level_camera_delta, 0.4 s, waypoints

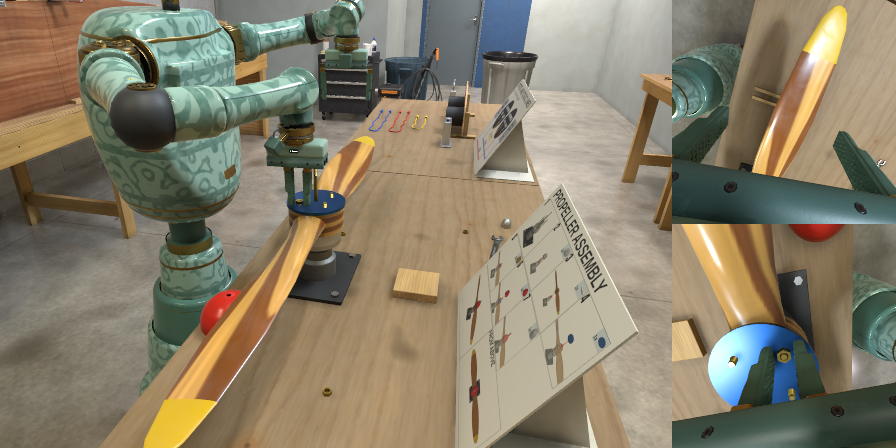R -73 379 881, 1 100 0, -98 1 19, 21. L 29 264 1340, 0 100 0, 99 0 -12, 110. Base. Camera 1433, 0 44 90, 100 0 0

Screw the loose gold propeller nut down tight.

R500500501500387500500 L500500500 B500500500
